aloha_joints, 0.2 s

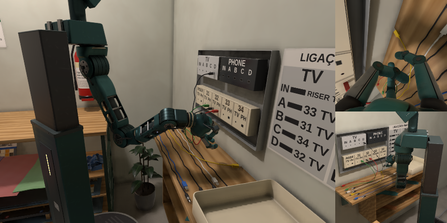R joints 83 23 104 51 -60 153, 298 -513 125, 60 -34 -73, -46 60 -66, 29, tips 0 30 107, 17 10 152, -17 10 152. Torso joints 633. Base. Camera -421 -826 493, 75 60 -30, 63 -78 1
[1.452, 0.400, 1.814, 0.890, -1.046, 2.675, 0.20, 0.000, 0.030, 0.107, 0.017, 0.010, 0.152, -0.017, 0.010, 0.152, 0.633, 0.000, 0.000, 0.000]

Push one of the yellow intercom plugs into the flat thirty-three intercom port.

[1.357, 0.360, 1.690, 0.742, -0.787, 2.637, 0.20, 0.000, 0.030, 0.107, 0.017, 0.010, 0.153, -0.017, 0.010, 0.152, 0.633, 0.000, 0.000, 0.000]
